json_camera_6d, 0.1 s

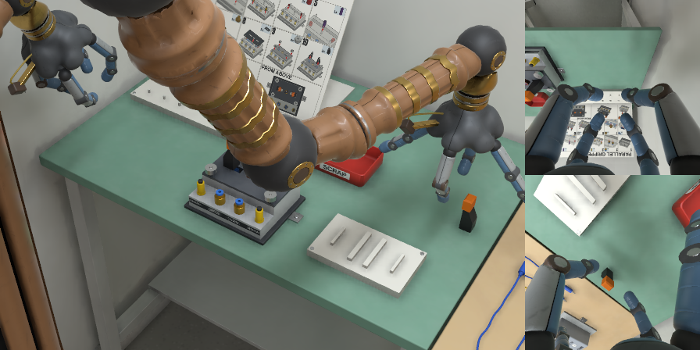R 356 10 1489, 1 75 66, 55 -55 63, 69, tips 0 -44 179, 145 0 159, 0 44 179, -146 0 158. L -336 -181 1541, 26 41 87, -94 33 12, 50, tips 0 35 179, 35 0 179, 0 -35 179, -34 0 179. Base. Camera 1102, 0 -75 -66
{"right": {"position": [0.356, 0.010, 1.489], "rotation": [-0.832, -0.361, 0.421, 0.555, -0.549, 0.625], "gripper": 0.069, "thumb": [0.000, -0.044, 0.179], "index": [0.145, 0.000, 0.159], "middle": [0.000, 0.044, 0.179], "ring": [-0.146, 0.000, 0.158]}, "left": {"position": [-0.336, -0.181, 1.541], "rotation": [0.236, 0.851, -0.469, -0.937, 0.327, 0.122], "gripper": 0.050, "thumb": [0.000, 0.035, 0.179], "index": [0.035, 0.000, 0.179], "middle": [0.000, -0.035, 0.179], "ring": [-0.034, 0.000, 0.179]}, "base": [0.000, 0.000, 0.000]}

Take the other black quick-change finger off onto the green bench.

{"right": {"position": [0.315, -0.001, 1.487], "rotation": [-0.832, -0.363, 0.419, 0.554, -0.546, 0.628], "gripper": 0.070, "thumb": [0.000, -0.044, 0.179], "index": [0.147, 0.000, 0.158], "middle": [0.000, 0.045, 0.178], "ring": [-0.146, 0.000, 0.158]}, "left": {"position": [-0.336, -0.181, 1.541], "rotation": [0.236, 0.851, -0.469, -0.937, 0.327, 0.122], "gripper": 0.049, "thumb": [0.000, 0.034, 0.178], "index": [0.035, 0.000, 0.178], "middle": [0.000, -0.034, 0.178], "ring": [-0.034, 0.000, 0.178]}, "base": [0.000, 0.000, 0.000]}
